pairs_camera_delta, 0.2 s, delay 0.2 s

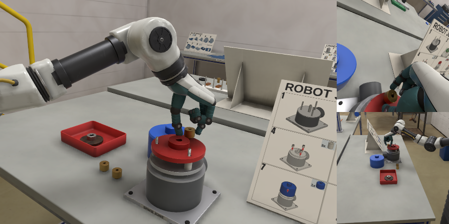R 47 40 606, -7 94 34, 92 -6 38, 18, tips 15 23 125, 15 70 126, 7 43 74, -10 40 66, -22 39 60. Base. Camera 387, 8 -94 -33

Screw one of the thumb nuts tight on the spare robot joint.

position x=+0 y=+0 z=+0 rotation rx=+0.0 ry=+0.1 rz=+0.1 grip=-18 thumb thumb_x=+1 thumb_y=+17 thumb_z=-4 index index_x=+2 index_y=-17 index_z=-5 middle middle_x=+0 middle_y=+0 middle_z=-3 ring ring_x=+0 ring_y=+0 ring_z=-3 little little_x=+1 little_y=+0 little_z=-2 | base forward=+0 left=+0 turn_left=+0.0
